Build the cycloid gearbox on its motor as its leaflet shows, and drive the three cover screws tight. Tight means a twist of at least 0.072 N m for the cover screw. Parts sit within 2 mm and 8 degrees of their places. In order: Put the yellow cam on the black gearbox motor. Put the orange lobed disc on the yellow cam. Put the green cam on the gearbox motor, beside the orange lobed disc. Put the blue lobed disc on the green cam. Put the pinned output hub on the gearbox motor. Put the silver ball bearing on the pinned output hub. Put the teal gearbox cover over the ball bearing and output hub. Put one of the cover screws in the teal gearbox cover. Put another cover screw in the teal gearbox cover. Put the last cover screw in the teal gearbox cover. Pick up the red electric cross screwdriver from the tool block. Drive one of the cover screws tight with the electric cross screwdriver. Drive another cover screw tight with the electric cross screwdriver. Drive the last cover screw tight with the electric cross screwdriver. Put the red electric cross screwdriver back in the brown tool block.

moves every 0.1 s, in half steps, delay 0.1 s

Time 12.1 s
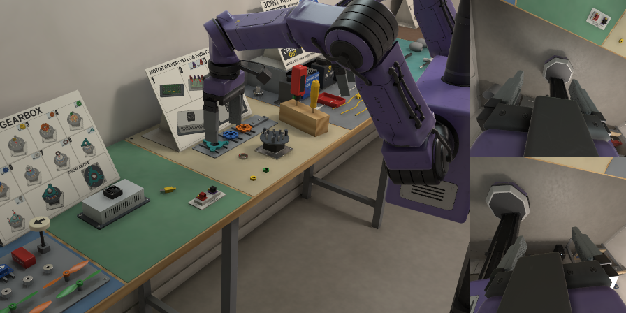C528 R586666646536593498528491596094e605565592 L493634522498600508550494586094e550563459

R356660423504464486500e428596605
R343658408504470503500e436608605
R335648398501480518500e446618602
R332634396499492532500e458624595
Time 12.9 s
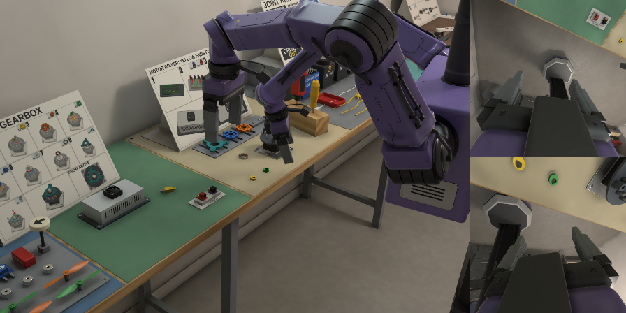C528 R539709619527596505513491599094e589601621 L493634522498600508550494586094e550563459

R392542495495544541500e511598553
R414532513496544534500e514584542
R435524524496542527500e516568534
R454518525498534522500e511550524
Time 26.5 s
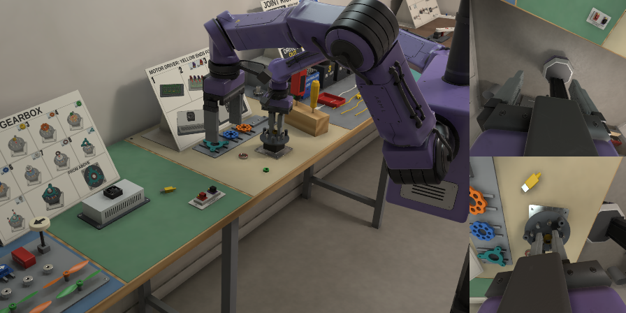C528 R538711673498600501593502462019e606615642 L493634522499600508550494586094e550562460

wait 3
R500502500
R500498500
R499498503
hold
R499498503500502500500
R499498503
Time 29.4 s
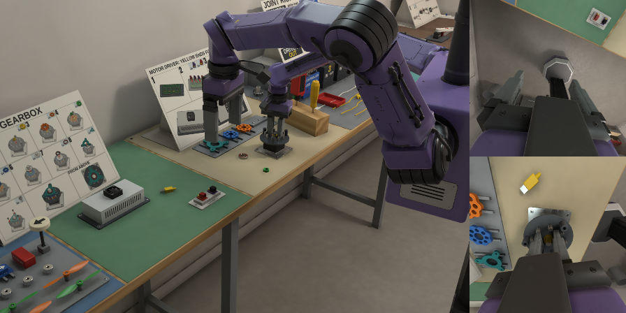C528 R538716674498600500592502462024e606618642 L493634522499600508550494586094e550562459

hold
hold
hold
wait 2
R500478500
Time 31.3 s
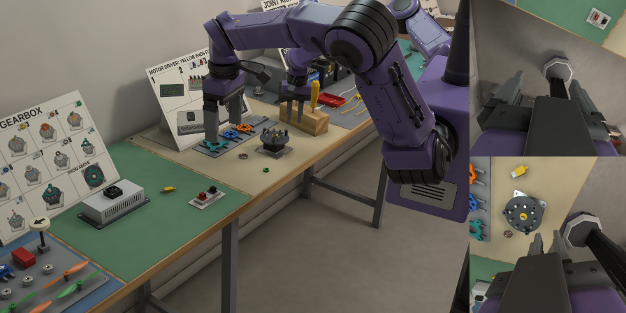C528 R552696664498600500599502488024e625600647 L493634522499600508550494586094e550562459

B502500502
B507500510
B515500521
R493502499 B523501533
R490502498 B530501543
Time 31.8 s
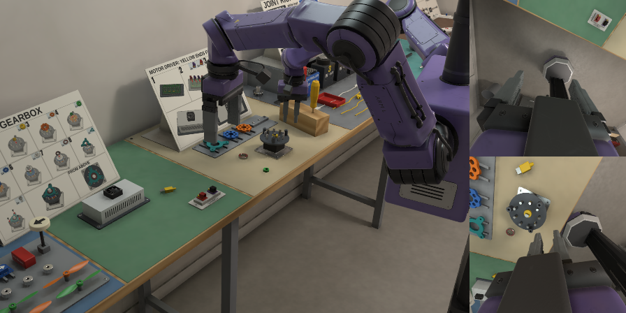C528 R544696662497600500600503492024e614600649 L490633519498600507547494588094e549562458

L492504497 B537502552
B544502560
B550503568
R497500497 B554504574
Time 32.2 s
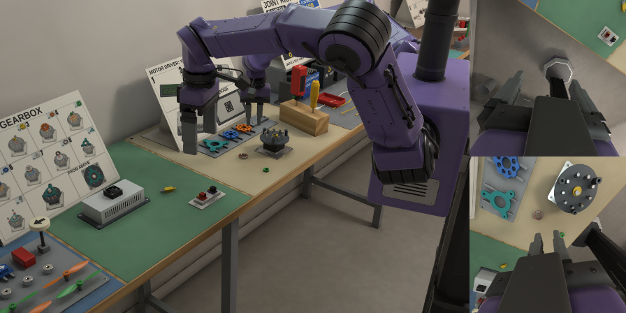C528 R501696651498600499599502510024e576600651 L475634500497600507530494595094e544562452

L497502497 B557504579
B559504581
B560505583
R500498498 B560505585
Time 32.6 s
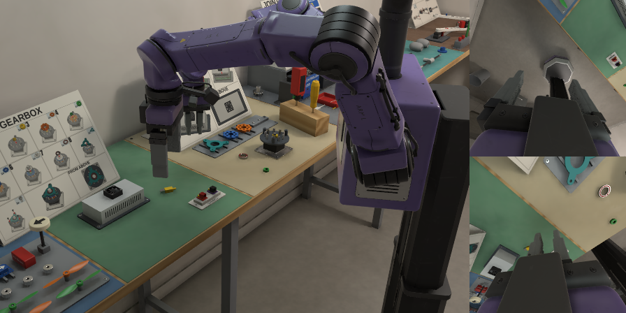C528 R451696626498600499594502533024e525600643 L461634473495600506507494600094e540562442

B559505581
B557504577
B554504573
B550504568
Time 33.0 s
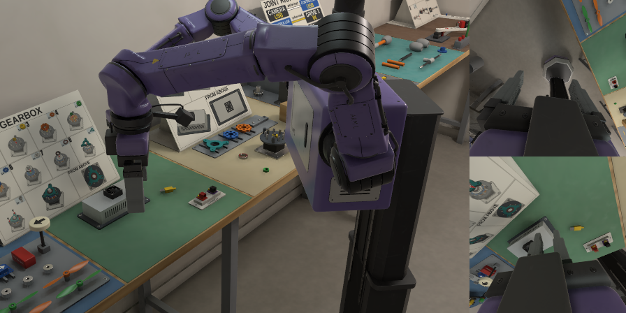C528 R409696591499600499585502553024e477600624 L453634444494600505484494599094e538563432

B544503561
R504498501 B537502551
L504498501 B531502541
B524501532
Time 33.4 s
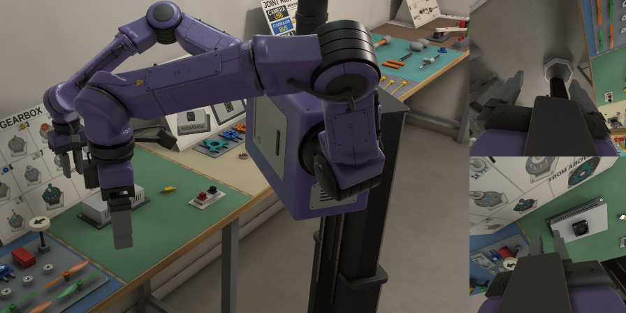C528 R386696561499600499575502566024e448600605 L453634423494600504469494595094e538563425

R504498506 L502496505 B515501520
B507501509
L503496508 B500501507
R504496506 L504496506 B493501513
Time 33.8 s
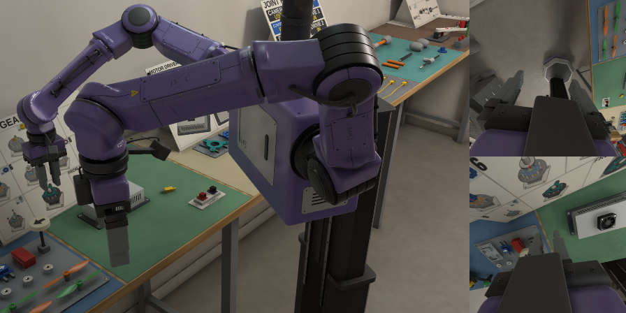C528 R381696555499600499573502569024e441600601 L452634419494600504466494594094e537562424

B487501524
R503496499 L505500498 B481500536
R504496495 L506500496 B476500546
R504498495 L506500496 B471499554
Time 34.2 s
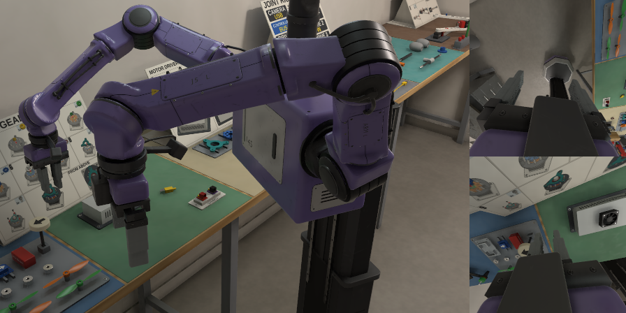C528 R384696547499600498568502573024e442599595 L464634416493600503460494591094e552562426

B467499563
R503498499 B462498571
L503498502 B458497577
L504498501 B455496583
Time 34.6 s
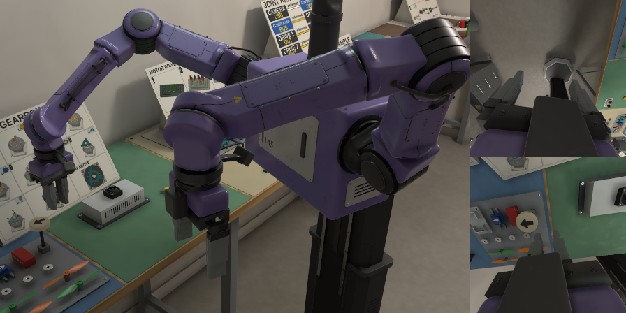C528 R398696523499600498553502585024e445599583 L501634410493600502443494582094e582562436

R503498500 B453496586
B451496588
B450495589
B450495590
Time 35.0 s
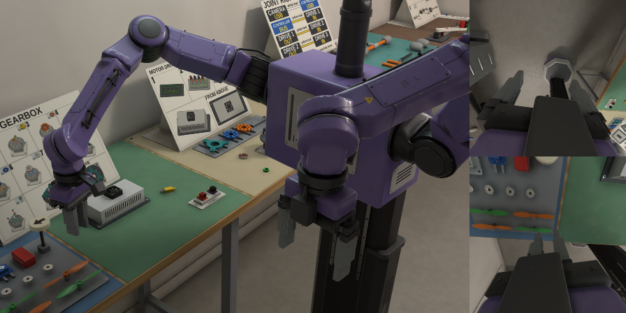C528 R417696500500600498534502594024e451599566 L542634411492600501427494568094e620562457

B450495588
R500500500 B450495585
B452495582
B455496577
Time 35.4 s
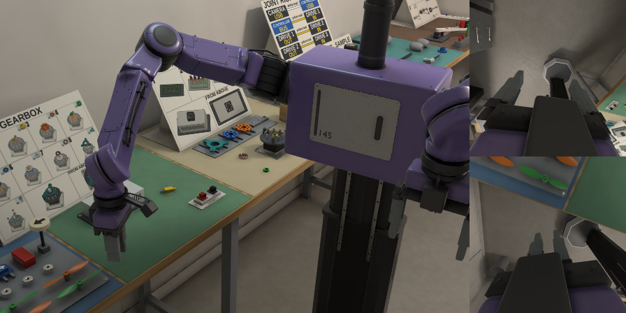C528 R449696477500600498507502600024e462599551 L594634426492600498411494545094e653563487

R498500501 B458496570
B461496564
R496502501 B465497557
B470497548
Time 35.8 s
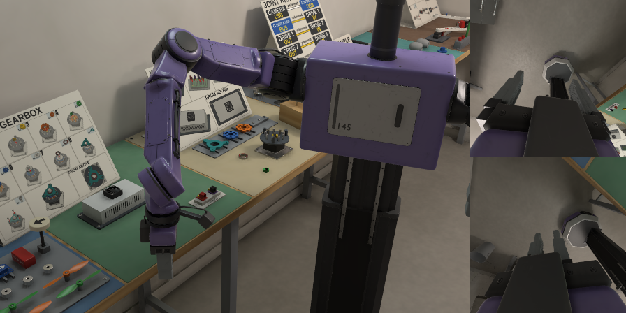C528 R475696467500600498487502599024e472599542 L626634445493600497404494527094e672562516

R496502501 L496500499 B475498540
B481498531
R496502499 B486498521
B492499513
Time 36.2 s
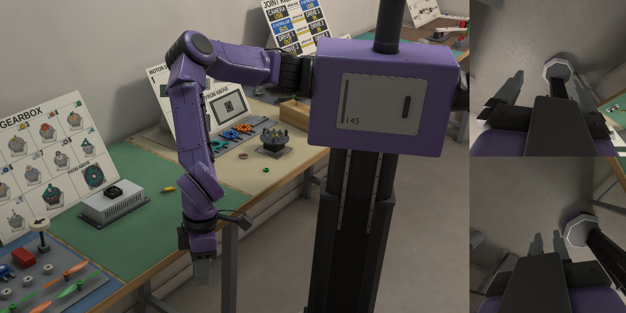C528 R487696465500600498478502598024e478599539 L640634457493600496402494518094e679562533

R496502501 L495502497
B499499497
B497499490
R498500500 B494499480
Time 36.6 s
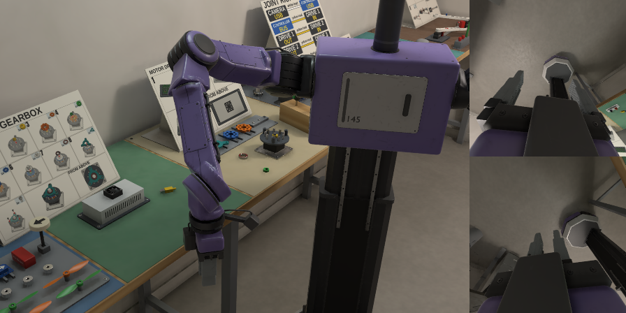C528 R487696466501600498478502598024e478599541 L639634458493600496402494518094e679562533

B491499471
L499496504 B489499462
R497498505 L496498503 B487499454
B485499445
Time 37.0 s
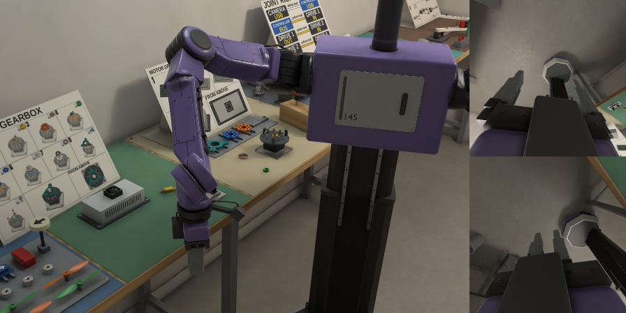C528 R478696479500600498485502599024e475599557 L630634459493600497404494526094e674562530

L498500499 B483500438
R499500502 L498498501 B482500430
B480500424
L499498503 B478501419
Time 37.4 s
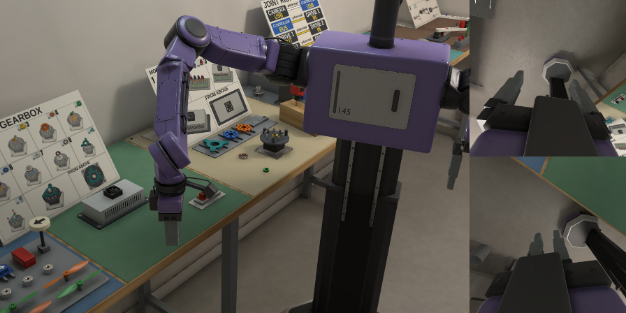C528 R463696506500600498502502600024e472599585 L609634461493600498409494541094e664562525

B477501413
B476501408
R499500503 B475502406
L500500500 B474502402
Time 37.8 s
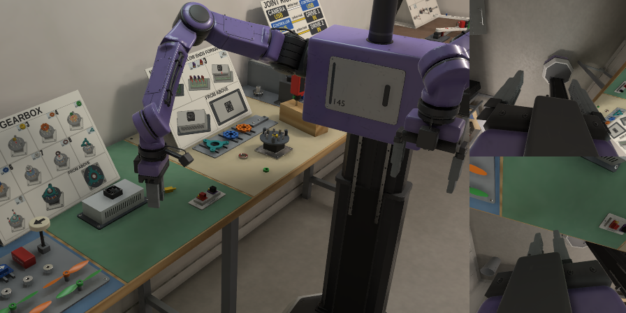C528 R450696546500600498523502597024e477599622 L583634471492600499420494560094e650562520

B473502400
R501498502 B473502401
B473503400
B474503401
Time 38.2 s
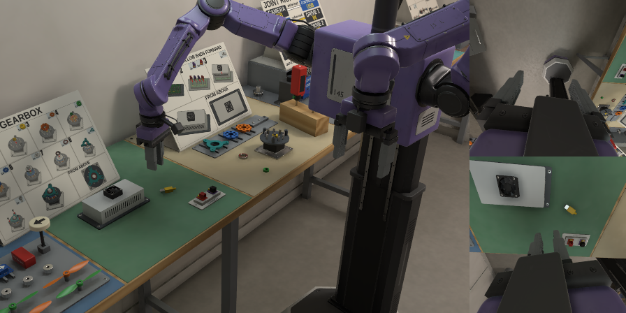C528 R447696601499600498550502587024e491599662 L553634491493600502440494580094e633562519

B474503404
B475503409
B475503412
B477503417
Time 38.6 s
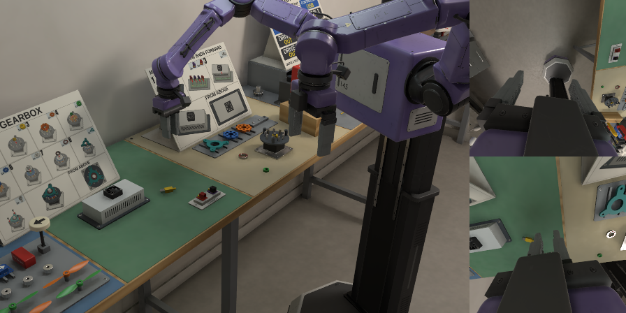C528 R455696642499600498568502573024e515599696 L534634512493600503459494591094e617562522

B478502422
B480502428
R499500496 B481502435
L501500496 B483502441
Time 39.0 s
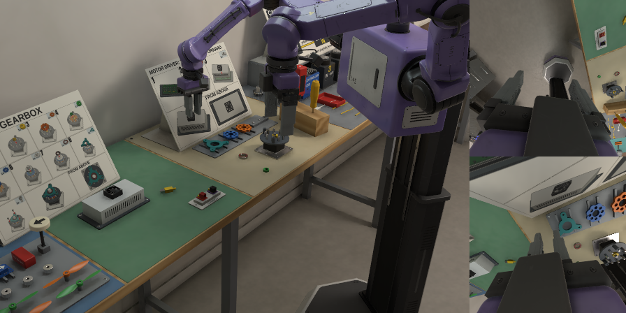C528 R471696680498600498582502558024e540599718 L521634535494600504479494598094e604562527

B485502449
L503500496 B487502457
B489501465
R498500496 B491501473
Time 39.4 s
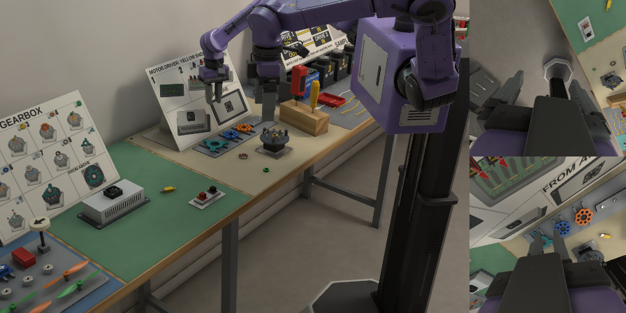C528 R486696702498600499589502545024e558599729 L516634552495600505494494600094e598562532

B494501481
B497501489
R498500496 L500500496
hold
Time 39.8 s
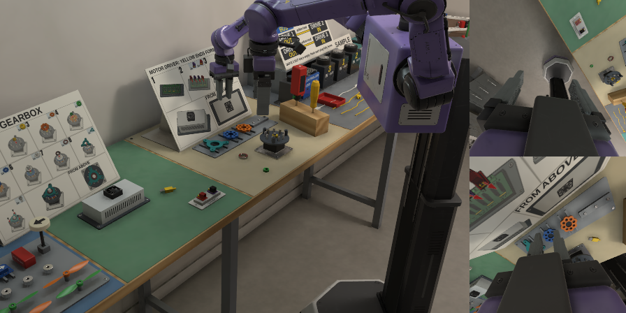C528 R492696709498600499591502541024e564599732 L515634558495600506498494600094e596562533

R498500498
hold
hold
hold
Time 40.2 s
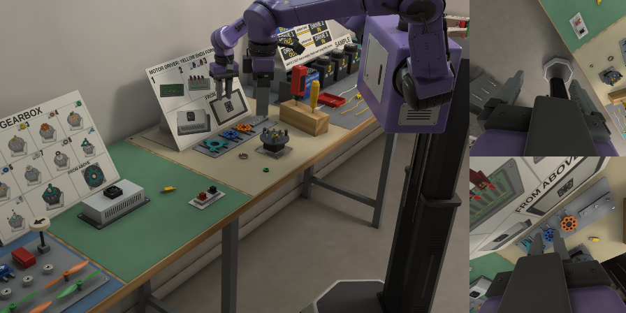C528 R492696708498600499591502541024e564599732 L514634557495600506498494600094e596562533

hold
hold
R516514499500500500540 B500500500
R534532498500500500540
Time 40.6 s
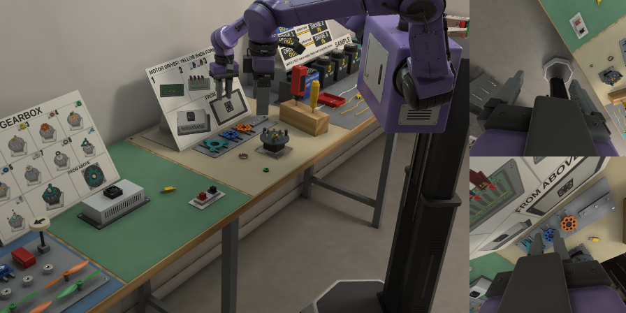C528 R493697708498600499591502541038e564599732 L514634557495600506498494600094e596562533

R560556497500502500540
R574572495500502500512
R580580496e519512525
R576578495e515518523
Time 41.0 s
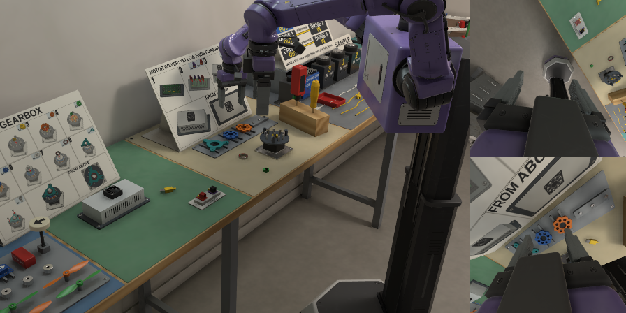C528 R503708708498600499592502540066e566600735 L515634557495600506498494600094e596562533

R562564495
R544550496
R526532497
R512520499
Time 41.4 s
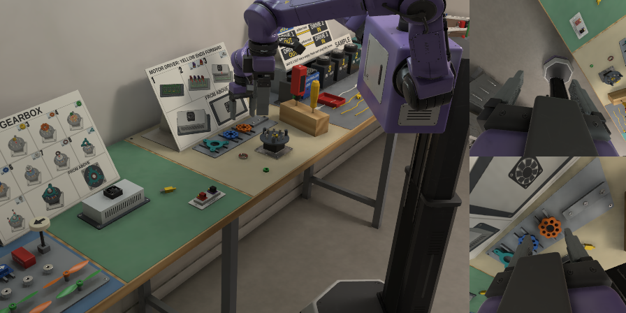C528 R510715707498600499592502540066e567602737 L514634557495600506498494600094e596563533

hold
hold
hold
hold
R500518500500502500500
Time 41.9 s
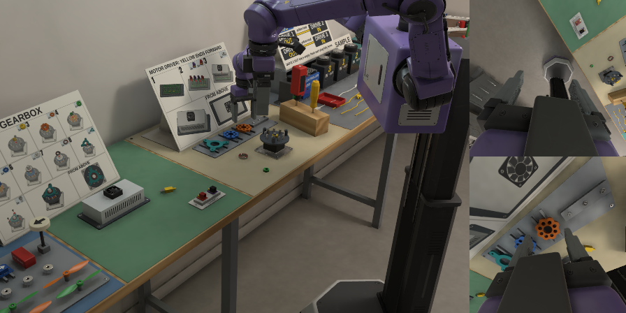C528 R511716707498600499592502540066e567603737 L514634557495600506498494600094e596563533

R500536498
R502548498
R500546498
R500534500e488520495
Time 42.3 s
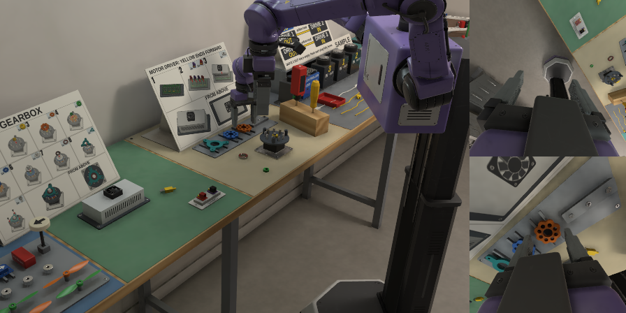C528 R511722707499600499592502539066e564605735 L514634557495600506498494600094e596563533

R500522500e494516500
hold
R502506500
hold
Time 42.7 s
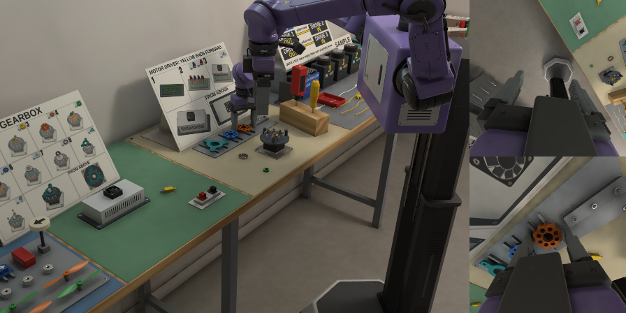C528 R511725707498600499592502539066e563607735 L515634557495600506498494600094e596562533

hold
hold
R500500500500500500460
R500500500500500500460
R500500500500500500460
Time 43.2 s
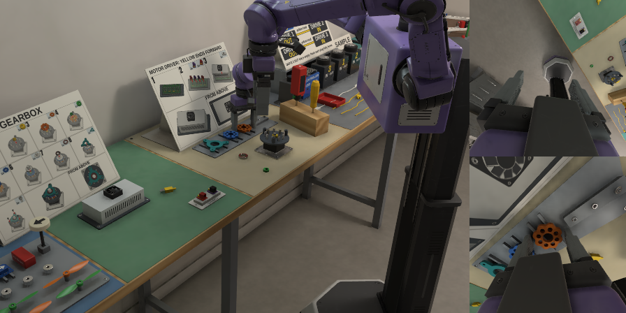C528 R511725707498600499592502539055e563607735 L514634557495600506498494600094e596563533

R500500500500500500490
R500490500500500500490
R500474500500500500490
R500460500
R502452500
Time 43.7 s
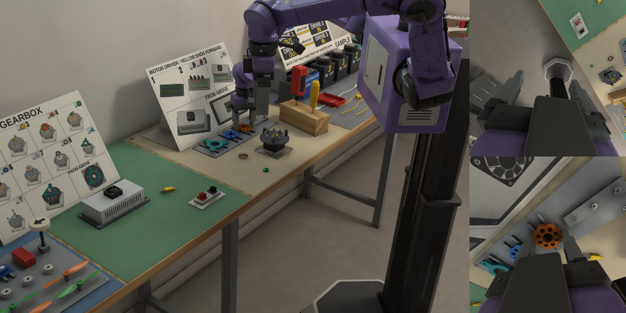C528 R511722707498600499592502539055e564606735 L514634557495600506498494600094e596563533

R502456500
R502468500
hold
hold
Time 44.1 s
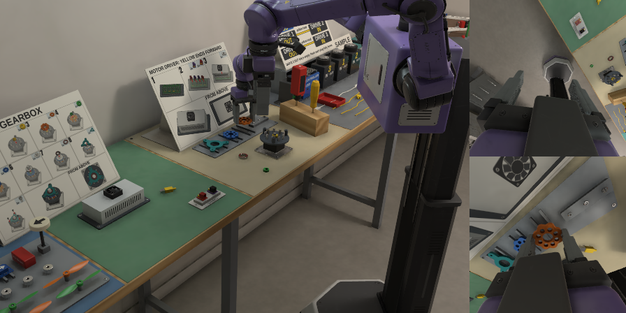C528 R511717707498600499592502539055e566602736 L515634557495600506498494600094e596563533

R500498500
hold
hold
R509480488500494500500e510494506
R517462475500486500500
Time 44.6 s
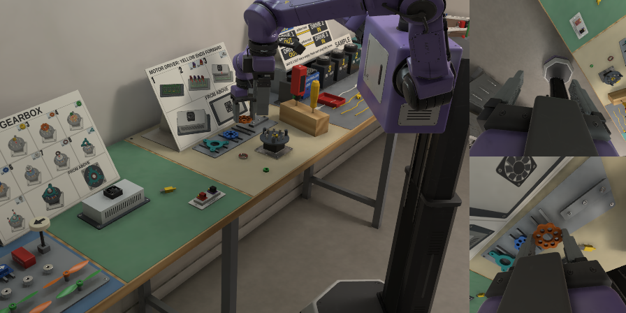C528 R511716707498600499592502540055e567602736 L514634557495600506498494600094e596563533

R536444450500476500500
R555438426500468500500
R572444407500464500500e516456493
R581454395500462500500e507460484
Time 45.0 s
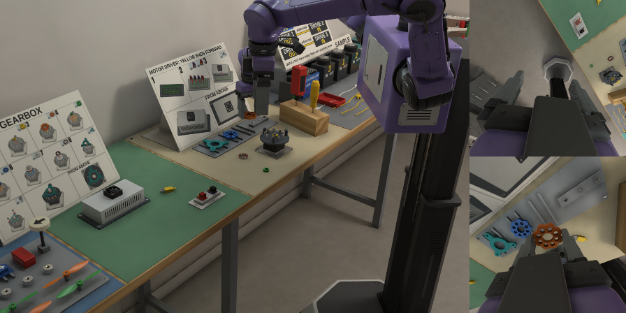C528 R518707697498600499585502553055e570596737 L514634557495600506498494600094e596562533

R585470392500462498500e493468474
R587488392500462498500e480472463
R583508398500462498500e466484454
R574524407500466498500
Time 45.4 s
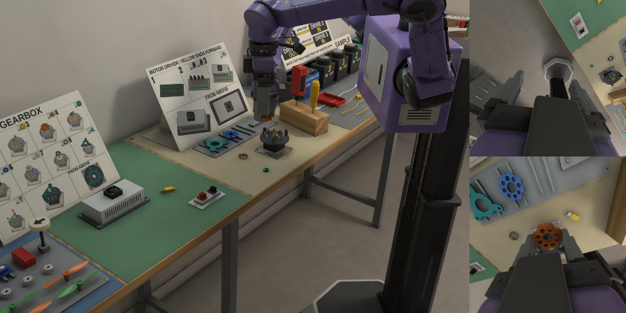C528 R531704680498600499572502569055e568591732 L514634557495600506498494600094e596562533

R557530428498472500500
R540530450498480500500
R521522471
R511516486
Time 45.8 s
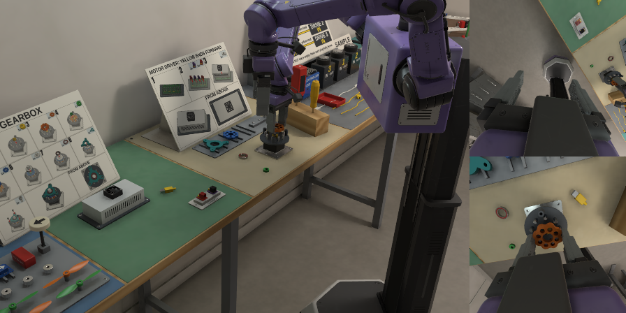C528 R538709670499600499563502578055e562591725 L514634557495600506498494600094e596562533

hold
hold
hold
hold
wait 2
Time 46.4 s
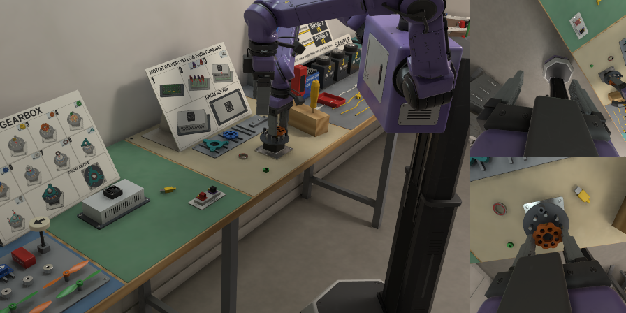C528 R539710670499600498562502578055e561592724 L514634557495600506498494600094e596562533

hold
R494500504
R490500508
R490500510
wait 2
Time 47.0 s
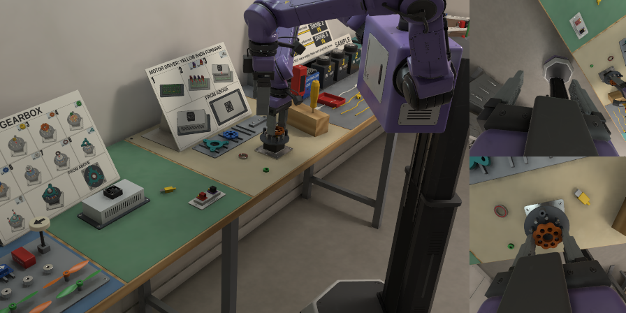C528 R537710671499600498562502578055e562592725 L514634557495600506498494600094e596562533

hold
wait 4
R500502500
R500504500
R500506500
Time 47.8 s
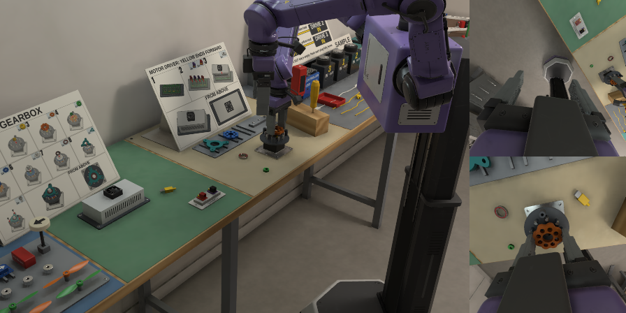C528 R537710671499600498562502578055e562592725 L514634557495600506498494600094e596562533

R500508500
hold
R500504500
R500504500500502500514
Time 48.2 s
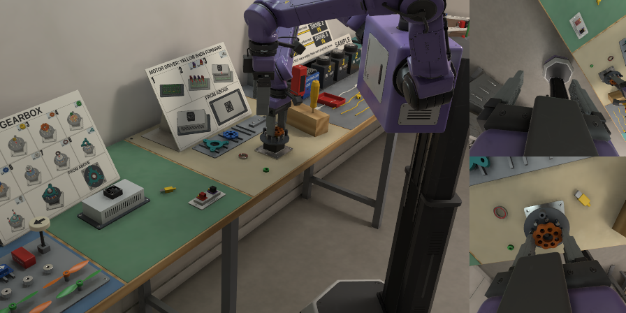C528 R537710671499600498562502578055e561593725 L515634557495600506498494600094e596562533

R500504500500502500505
hold
hold
hold
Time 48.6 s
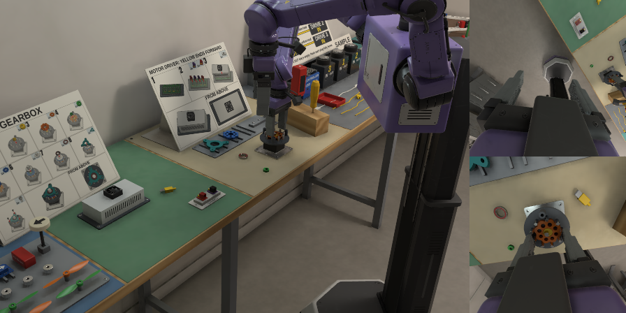C528 R537710671499600498563502578060e561593725 L515634557495600506498494600094e596562533

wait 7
R497490488
R493476472500500500472e497492488
R487464439e486484463
R482462409e473484437
R479470385e460490412
